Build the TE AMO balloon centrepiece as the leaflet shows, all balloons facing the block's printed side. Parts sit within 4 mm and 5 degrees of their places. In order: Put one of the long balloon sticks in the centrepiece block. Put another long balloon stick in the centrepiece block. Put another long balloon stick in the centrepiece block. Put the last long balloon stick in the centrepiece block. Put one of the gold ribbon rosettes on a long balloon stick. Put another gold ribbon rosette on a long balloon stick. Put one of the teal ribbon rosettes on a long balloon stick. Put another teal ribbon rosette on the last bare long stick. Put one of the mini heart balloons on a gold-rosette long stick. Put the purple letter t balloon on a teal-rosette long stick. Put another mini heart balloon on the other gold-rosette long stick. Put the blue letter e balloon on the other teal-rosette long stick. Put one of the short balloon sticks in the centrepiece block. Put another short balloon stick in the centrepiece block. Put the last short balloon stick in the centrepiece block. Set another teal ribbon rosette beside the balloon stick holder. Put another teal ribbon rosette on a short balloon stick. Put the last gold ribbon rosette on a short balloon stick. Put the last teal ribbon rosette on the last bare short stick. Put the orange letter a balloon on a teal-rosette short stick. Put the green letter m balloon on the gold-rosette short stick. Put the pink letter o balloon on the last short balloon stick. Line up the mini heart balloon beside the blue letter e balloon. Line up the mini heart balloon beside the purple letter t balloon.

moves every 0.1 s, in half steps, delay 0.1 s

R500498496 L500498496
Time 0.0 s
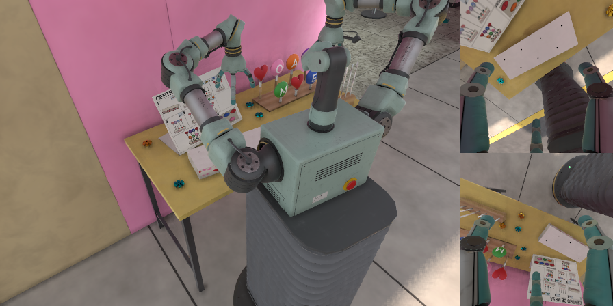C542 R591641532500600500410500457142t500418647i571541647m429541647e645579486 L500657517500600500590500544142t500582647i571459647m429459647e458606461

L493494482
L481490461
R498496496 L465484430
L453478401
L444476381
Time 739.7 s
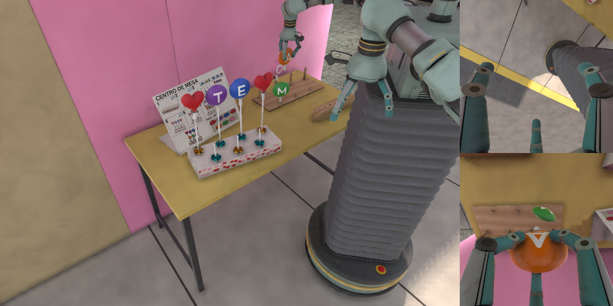C542 R569676631500600500400500497048t500470647i528516647m470517647e639604635 L580618423500600499494501600142t500582646i571459647m429459647e609580362

R476482441
hold
hold
hold
hold
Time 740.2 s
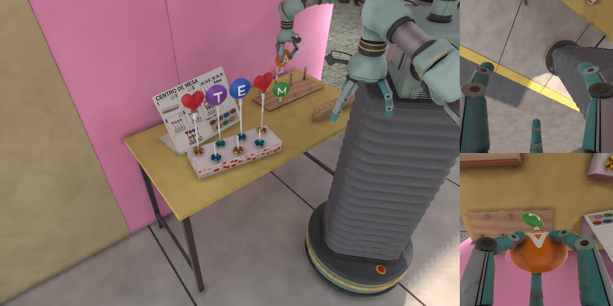C542 R565674624500600499400500497048t500470647i528516647m470517647e635602633 L580618423499600499494501600142t500582646i571459647m429459647e609580362

hold
hold
hold
R500498500
hold
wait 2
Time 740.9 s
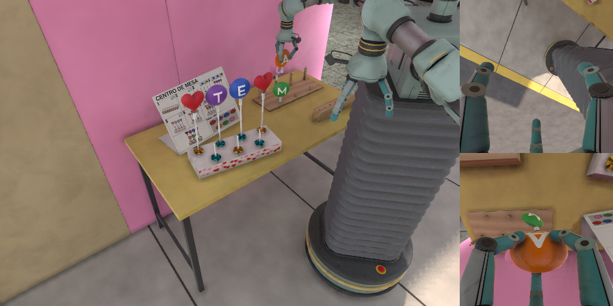C542 R565674624500600499400500497048t500470647i528516647m470517647e635602633 L580618423499600499494501600142t500582646i571459647m429459647e609580362

B501501500
B505506498
L502498498 B514514495
B524524492
B532533489
B538540487
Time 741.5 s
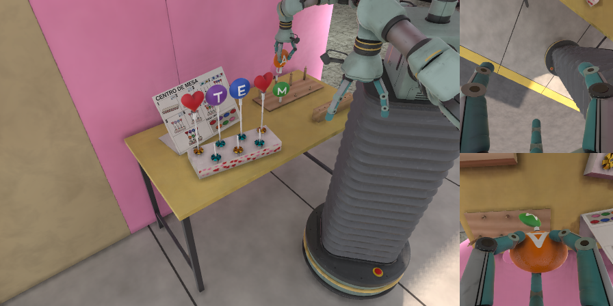C542 R562674622499600499400499498048t500470647i528516647m470517647e629602629 L575617421499600499496501600142t500582646i571459647m429459647e600580359

B541544486
B542544486
B540541487
B535536488
B527528490
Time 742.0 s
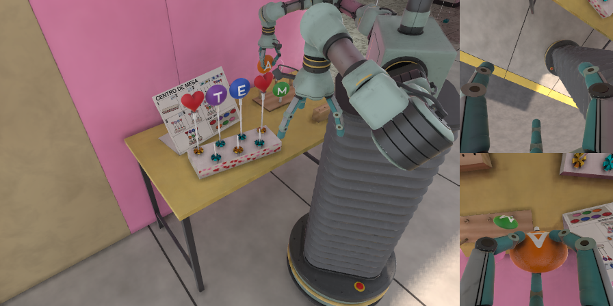C542 R540674607500600500400500503048t500470647i528516647m470517647e611602614 L542619406500600500501500600142t500582646i571459647m429459647e568580345

B518519493
B509509497
hold
hold
hold
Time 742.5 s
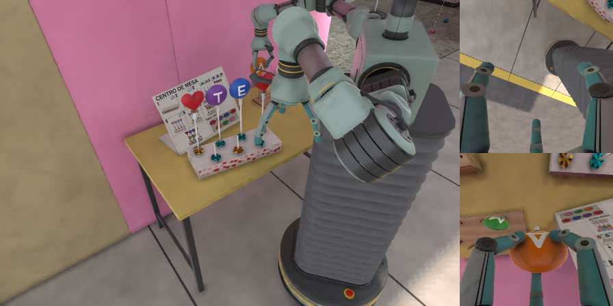C542 R533674604500600499400500506048t500470647i528516647m470517647e604602608 L531618402500600499503501600142t500582646i571459647m429459647e555580340

hold
hold
hold
hold
hold
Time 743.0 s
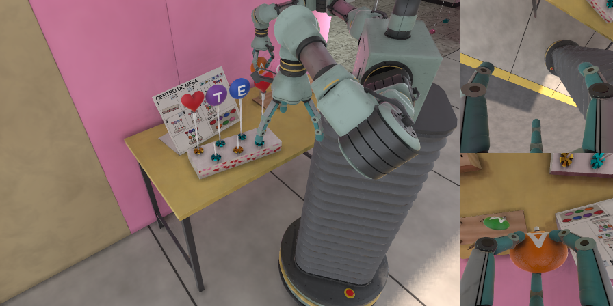C542 R533674604500600499400500505048t500470647i528516647m470517647e603602608 L531618403500600499503501600142t500582646i571459647m429459647e555580340

hold
hold
hold
hold
hold
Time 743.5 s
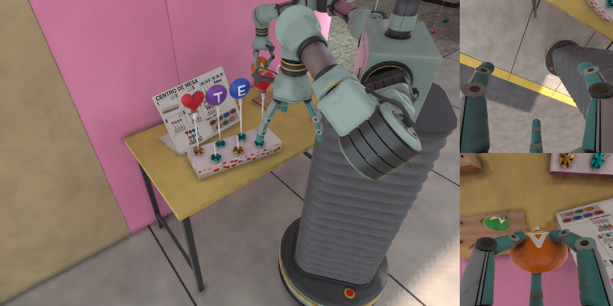C542 R534674604499600499400499506048t500470647i528516647m470517647e604602608 L532618403499600499503501600142t500582646i571459647m429459647e555580340

R502500498 L502502498
R504510500e496514498 L504512498e498514502
R504528500e496532498 L504528500e498530502
R504544500e496550498 L504544500e498546502
R502550500e494556498 L502550500e496552502
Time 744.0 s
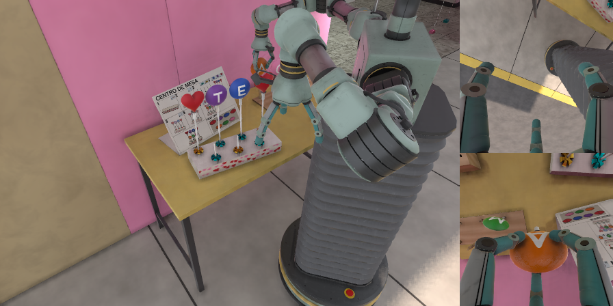C542 R534676604499600499400499505048t500470647i528516647m470517647e604604608 L531620403499600499503501600142t500582646i571459647m429459647e555582340

R500542498e494548498 L502542500e496544502
L502526498e498528502
R502508498
hold
hold
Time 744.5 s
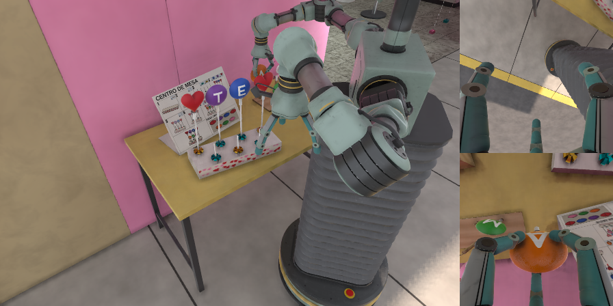C542 R533684604499600499400500505048t500470647i528516647m470517647e603612608 L531628403499600499503501600142t500582646i571459647m429459647e555590340

hold
hold
hold
R495478488
R488452477
R477422459
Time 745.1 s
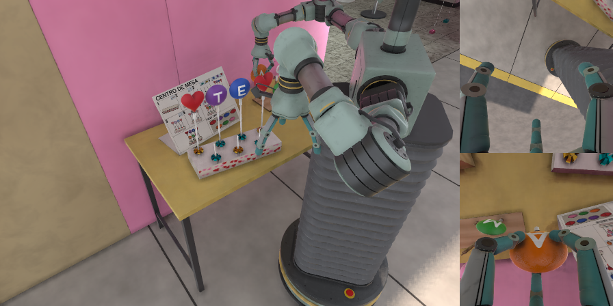C542 R533684604500600499400500506048t500470647i528516647m470517647e603612608 L531628403499600499503501600142t500582646i571459647m429459647e555590340

R466404444
R460392432
R457388429500502500500
R455388425
R453392423 L502498500
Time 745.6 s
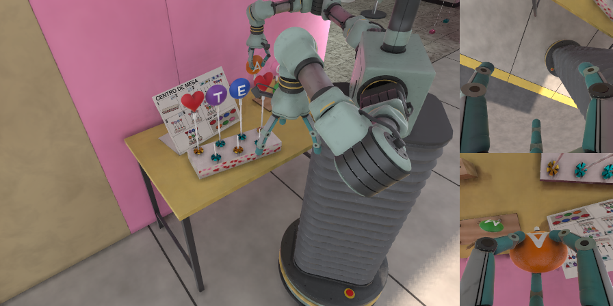C542 R526665593499600499400499506048t500470647i528516647m470517647e597603604 L532628403499600499503501600142t500582646i571459647m429459647e555590340

R450396417
R450400413
R450404409
R450410405500502500500
R449416401
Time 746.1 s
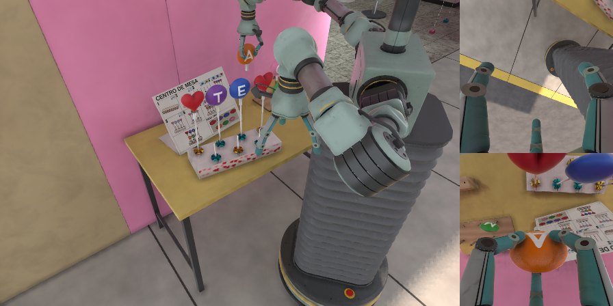C542 R516645577499600499400499507048t500470647i528516647m470517647e585589595 L531628403499600499503501600142t500582646i571459647m429459647e555590340

R449424395
R449432391498502502500
R451440387
R452450381
R454460377500502502500
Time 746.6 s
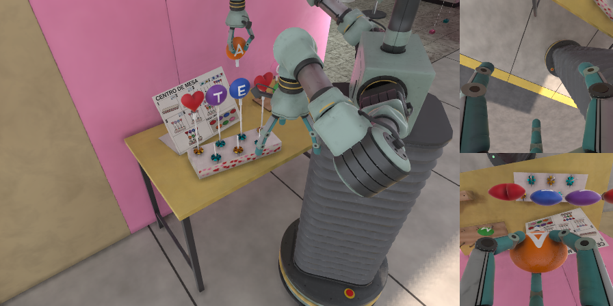C542 R504630556499600499400499508048t500470647i528516647m470517647e572578579 L531628403499600499503501600142t500582646i571459647m429459647e555590340

R460478372
R465496370
R477518369498502502500
R488536373
R500558384498504502500e458514441
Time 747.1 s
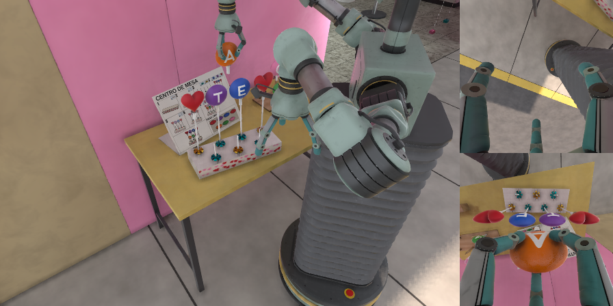C542 R495626530499600499400499509048t500470647i528516647m470517647e560573561 L531628402499600499503501600142t500582646i571459647m429459647e555590340

R507578395e463522450
R506598411
R501612426498502502500
R486620443498504502500
R471626458
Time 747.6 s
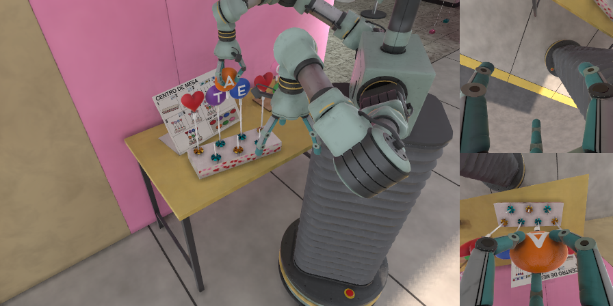C542 R494643508498600499401498511048t500470647i528516647m470517647e552578552 L531628403499600499503501600142t500582646i571459647m429459647e555590340

R454624473
R441618484
R431606490
R430594497500502502500
R448578499
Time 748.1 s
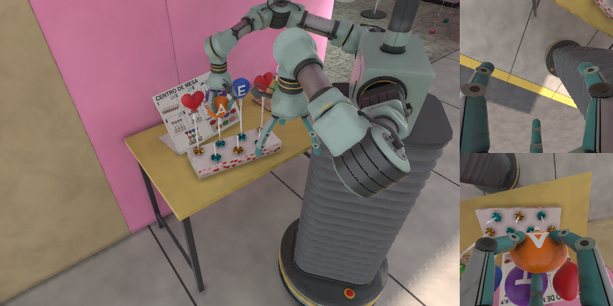C542 R484668502498600499401498513048t500470647i528516647m470517647e543596544 L531628403499600499503501600142t500582646i571459647m429459647e555590340

R470564502
R490540503
hold
R502504502
hold
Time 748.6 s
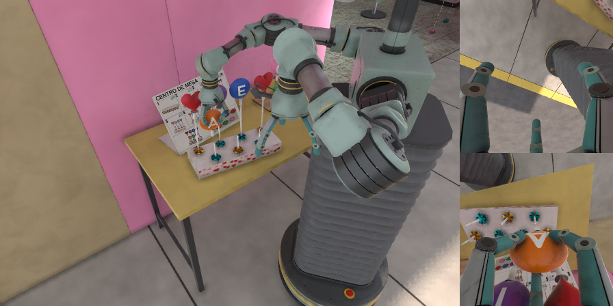C542 R477680502497600499401497514048t500470647i528516647m470517647e539607538 L531628403499600499503501600142t500582646i571459647m429459647e555590340

hold
hold
hold
hold
R506496506
hold
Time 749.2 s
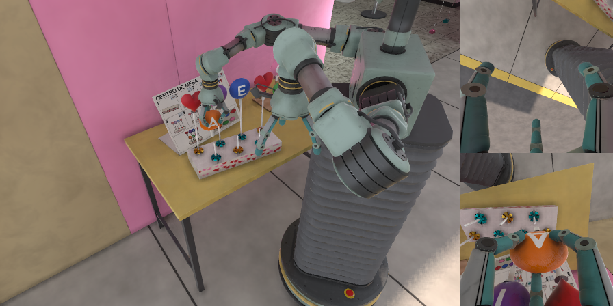C542 R477680502497600499401497513048t500470647i528516647m470517647e539607538 L531628403499600499503501600142t500582646i571459647m429459647e555590340

hold
hold
hold
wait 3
R506514502498498500500
R508532503
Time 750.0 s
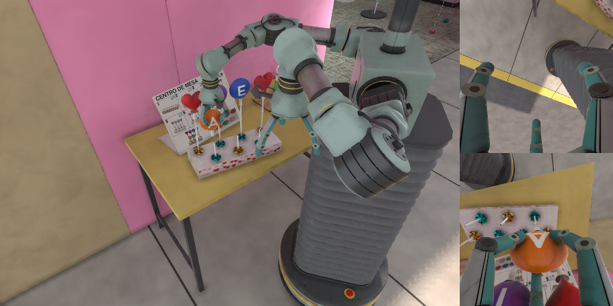C542 R477680502497600499401497514048t500470647i528516647m470517647e539607539 L531628403499600499503501600142t500582646i571459647m429459647e555590340

R508546503
R508546503500498500500
R506538504
R506530502
R504522500
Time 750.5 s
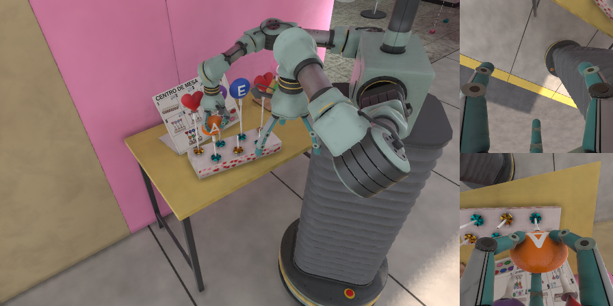C542 R478689503497600498401498512048t500470647i528516647m470517647e539613540 L531628403499600499503501600142t500582646i571459647m429459647e555590340

R504518500
hold
R504504502
hold
hold
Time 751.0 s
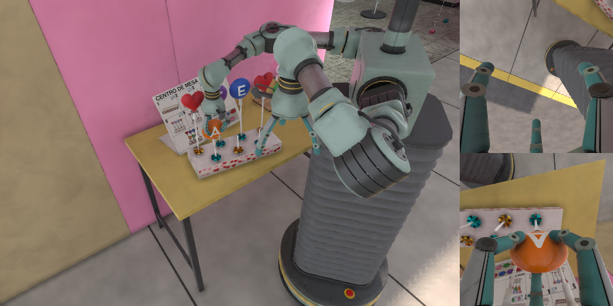C542 R478692502497600498401498512048t500470647i528516647m470517647e538615539 L531628403499600499503501600142t500582646i571459647m429459647e555590340

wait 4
R502506502
R504516502
R506524502e499514492
R510522501500500502500
R516514499500500504500
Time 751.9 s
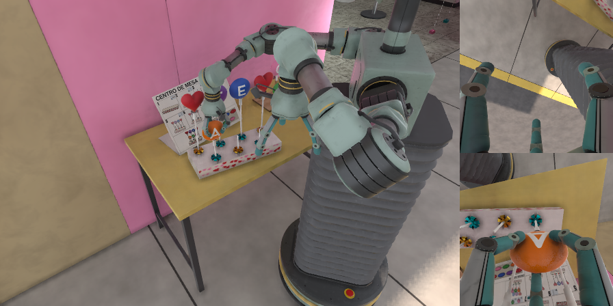C542 R478695503497600498401498512048t500470647i528516647m470517647e538616539 L531628403499600499503501600142t500582646i571459647m429459647e555590340

R520508499
R516502499500500504500
hold
R506498502
hold
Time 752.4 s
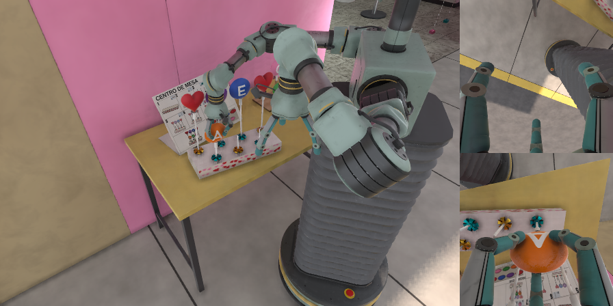C542 R480697502495600498401495512048t500470647i528516647m470517647e539615541 L531628403499600499503501600142t500582646i571459647m429459647e555589340

hold
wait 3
R502498502500500498500t500502500i496500499m505498499
R500498502500500496500t500501500i497500499
R498498500m504498499
R496498502500500496500i498500499
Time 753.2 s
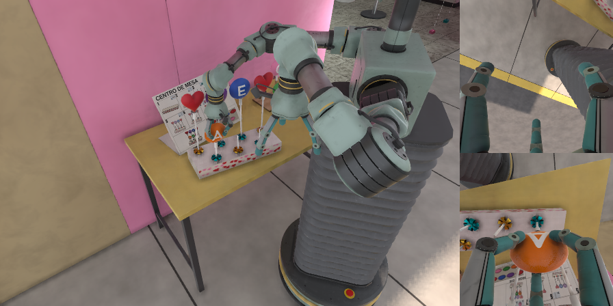C542 R480697502496600498401496512049t500470647i528516646m470518647e539615541 L531628403499600499503501600142t500582646i571459647m429459647e555589340

R496498502498500494500i498500500
R496498504m503498499
R496498502498500494500
R496498502
R498498502
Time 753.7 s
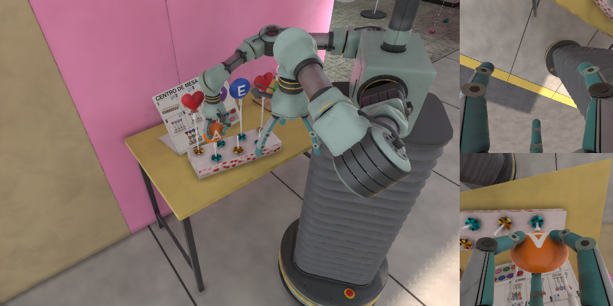C542 R479697502500600497401500512049t500470647i528517647m470518646e538617539 L531628403499600499503501600142t500582646i571459647m429459647e555589340

hold
hold
Rt500501500i499500500m502499500
Rt500501500m501500500
Rt500499500i501500500m499500500
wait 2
Rt500499500i501501500m500501500
Rt500498500i502502500m498501500
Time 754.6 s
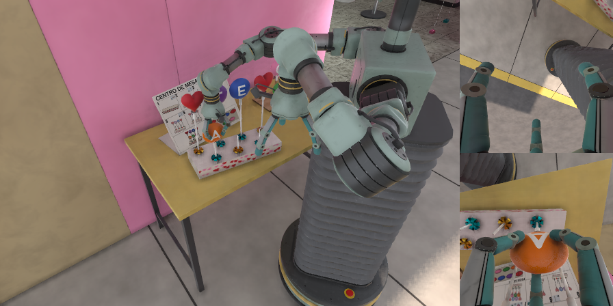C542 R478697503500600497401501512051t500469647i529517647m469518647e538618537 L531628403499600499503501600142t500582646i571459647m429459647e555589340

hold
Rt500496500i500501500m499500500
Rt500497500i499500500m502499500
hold
hold
hold
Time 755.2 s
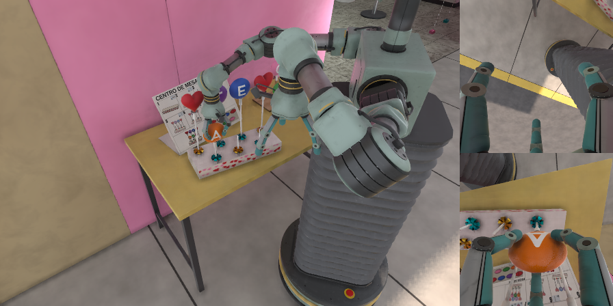C542 R478697502500600497401501512055t500465647i530518647m469518647e538618537 L531628403499600499503501600142t500582646i571459647m429459647e555589340

hold
Rt500492500i507504500m493504500
Rt500491500i508504500m492504500
Rm493504500
Ri504502500
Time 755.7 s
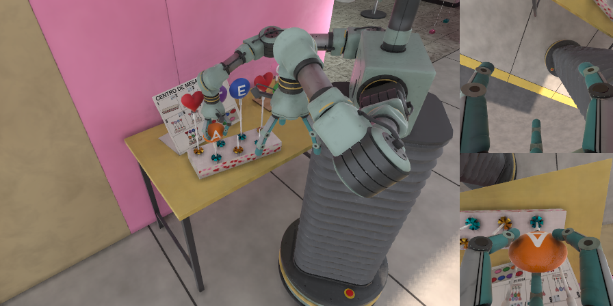C542 R478697503500600497401501512065t500459647i534520647m465520647e538618537 L531628403499600499503501600142t500582646i571459647m429459647e555589340

hold
hold
R504488502
R504470502
R506446498
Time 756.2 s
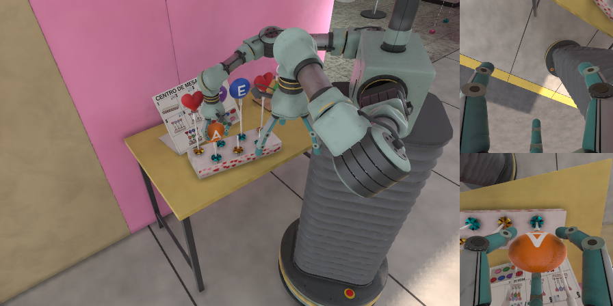C542 R478697503500600497401501512072t500456647i538522647m462522647e538618537 L531628403499600499503501600142t500582646i571459647m429459647e555589340

R510424493
R511416489
R511420489
R509438491
R508460495
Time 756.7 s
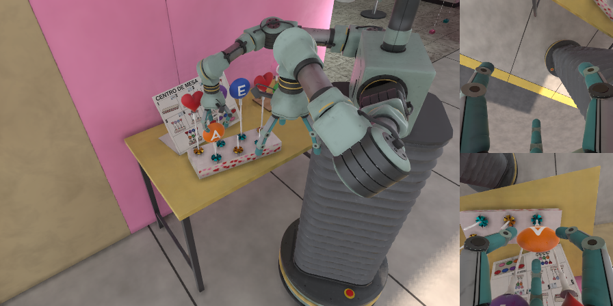C542 R479684501500600497401500512072t500456647i538522647m462522647e539609539 L531628403499600499503501600142t500582646i571459647m429459647e555589340

hold
hold
hold
hold
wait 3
R522484501
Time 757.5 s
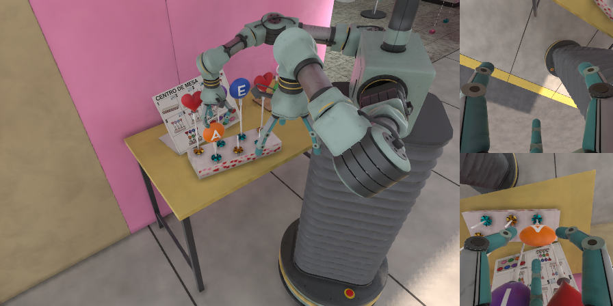C542 R480679500500600497401501512072t500456647i538522647m462522647e539606539 L531628403499600499503501600142t500582646i571459647m429459647e555589340

R544468501500502500500
R571442505500504500500e525430542
R591422510e536414554
R602410521500506500500
R604406531500506498500i501500500
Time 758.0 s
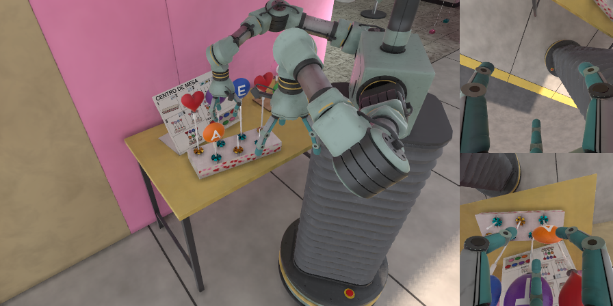C542 R490670501500600497401500514072t500456647i538522647m462522647e543597545 L531628403500600499503501600142t500582646i571459647m429459647e555590340

R599406550502506498500
R593410566502506498500t500499500i501501500m499501500
R584418583500506498500
R574426597500508498500t500498500i501501500
R567436610500508498500
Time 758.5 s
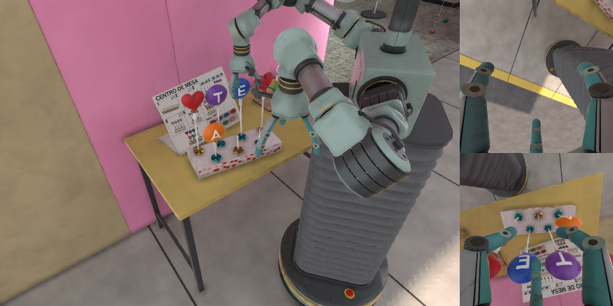C542 R510651514500600498402500518074t500455647i539523647m461523647e560577564 L531628403499600499503501600142t500582646i571459647m429459647e555590340

R562446618500508498500i501501500m499501500
R556462627502506498500
R551474631502506498500t500499500i501501500m498501500
R549488633502506500500i501500500
R547500635502506500500i502500500
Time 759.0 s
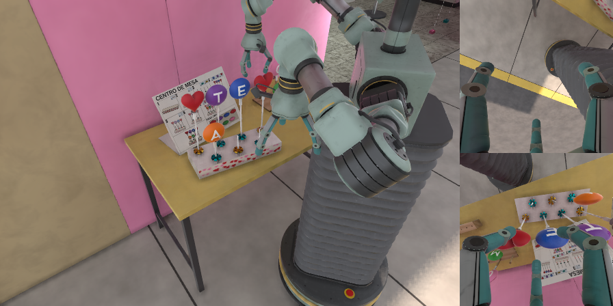C542 R521644536500600498403501523077t500453647i540524647m460524646e574575579 L531628403499600499503501600142t500582646i571459647m429459647e555590340

R549510635500506500500i501500500
R549520635500506500500t500499500i501501500
R549530633502506500500m499500500
R549540631502506500500t500499500i501501500
R550550627502506498500
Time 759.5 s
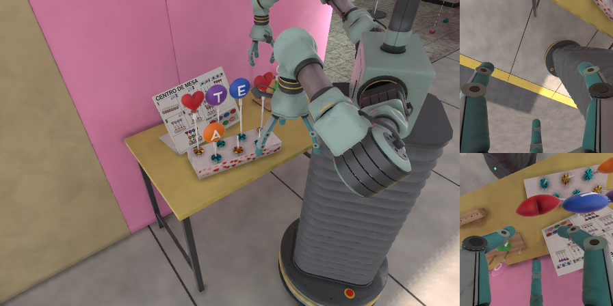C542 R531648566500600499404500527079t500452647i541524647m459524646e595584597 L531628403499600499503501600142t500582646i571459647m429459647e555590340

R552556623502506498500t500499500m499501500
R552562617502506498500i501500500
R551566609502506500500t500499500m499501500
R553570605
R555576601502506500500
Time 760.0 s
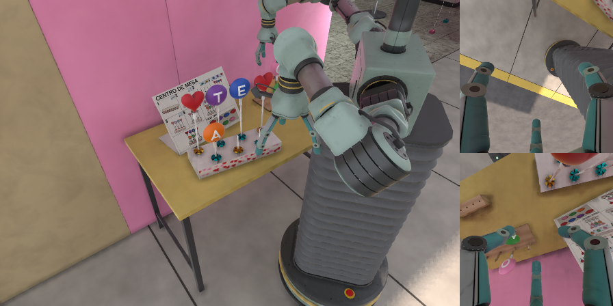C542 R540660588501600499405501531081t500452647i542524647m458524646e607594605 L531628403499600499503501600142t500582646i571459647m429459647e555590340

R556580597
R558586594502504500500
R556590591500504500500
R554592589500504500500
R552594583500504502500
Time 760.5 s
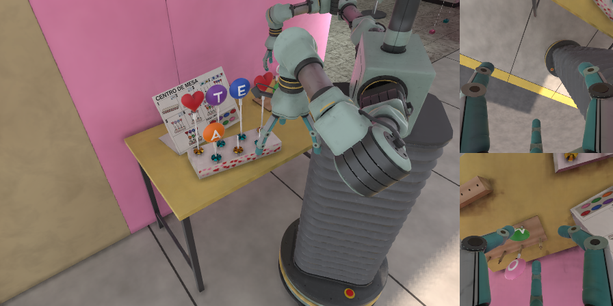C542 R552679609501600499406501534081t500451647i542524647m458525646e622609611 L532628403499600499503501600142t500582646i571459647m429459647e555590340

R553594581502504502500
R553596577502504502500
R555596575502504500500
R550586563502504500500
R543570547
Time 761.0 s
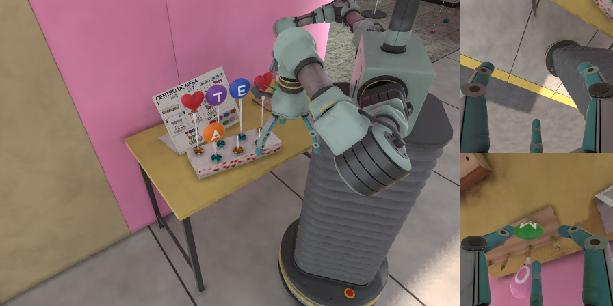C542 R563699625501600499407501537081t500451647i542524647m458525646e628617611 L532628403499600499503501600142t500582646i571459647m429459647e555590340

R528542528
R517520513
hold
hold
hold
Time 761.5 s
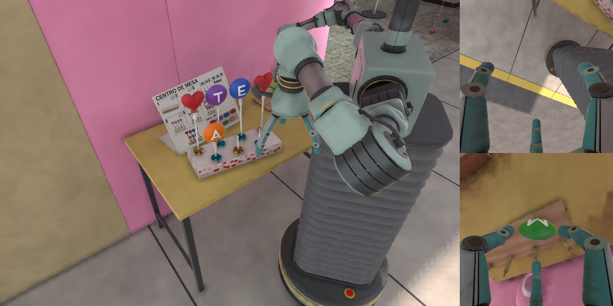C542 R566705629500600500407501537081t500451647i542524647m458525646e629619611 L532628403499600499503501600142t500582646i571459647m429459647e555590340

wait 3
R500496494
hold
hold
R500498496
hold
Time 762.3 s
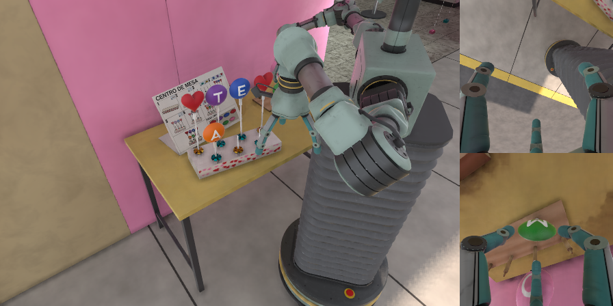C542 R566705628501600500407500537081t500451647i542524647m458525646e629619611 L532628403499600499503501600142t500582646i571459647m429459647e555590340

hold
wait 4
R502514496500502500500
R504530494
R504546494500504502500
R504552496
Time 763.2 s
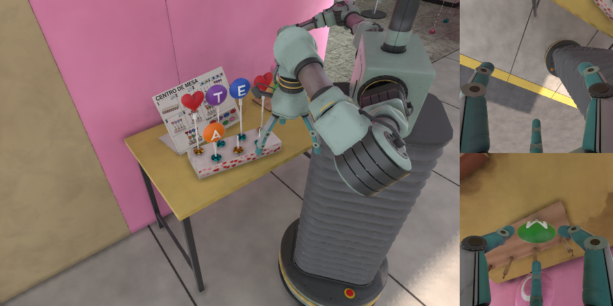C542 R566707628501600500407501538081t500451647i542524647m458525646e628620611 L532628403499600499503501600142t500582646i571459647m429459647e555590340

R502552498
R502550498
R502546500
R502542500
R500528500
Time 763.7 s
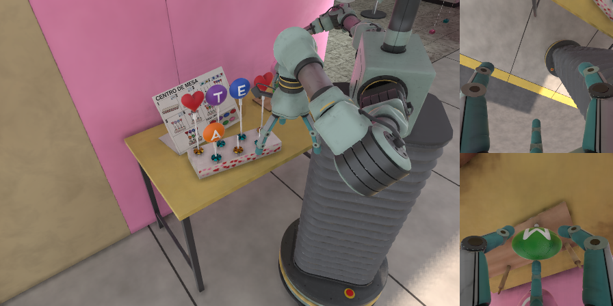C542 R566718628500600500408500539081t500451647i542524647m458525646e625623611 L531628403499600499503501600142t500582646i571459647m429459647e555590340

hold
R502504498
Rt500504500i496498500m504498500
R502498498t500505500m504497500
Ri496498500m504497500
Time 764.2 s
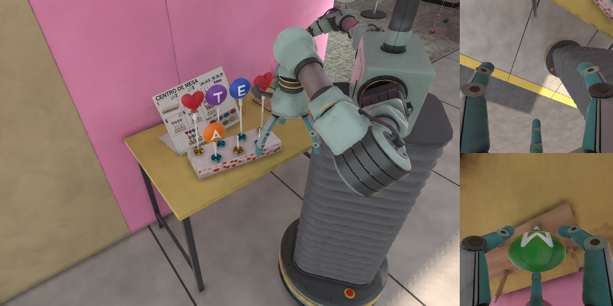C542 R566722628500600500408500539078t500453647i541523647m459524646e623624611 L532628403499600499503501600142t500582646i571459647m429459647e555590340

Rt500505500i496497500m504497500
Rt500505500i496497500m504498500
Rt500506500i496497500m504498500
Rt500506500i495498500m504498500
Rt500506500i495498500m504498500
